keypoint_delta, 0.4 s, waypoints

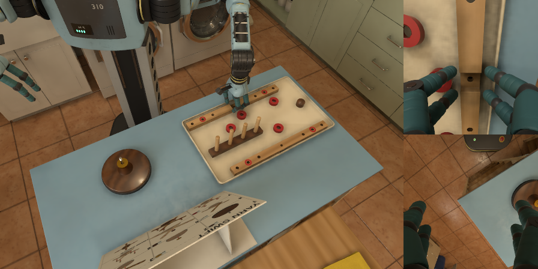R -527 582 526, 0 100 0, 100 0 -6, 112, tips 19 -66 131, 19 66 131, -19 66 131, -19 -66 131. L 134 854 711, 0 100 0, -48 0 88, 35, tips 19 25 131, 19 -26 131, -19 -26 131, -19 25 131. Base. Camera 1689, 0 83 55, 100 -1 0

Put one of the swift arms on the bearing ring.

R500500500500500500500500500 L500511500497501504501500496t500500500i500500500m500499500r500500500 B500500500
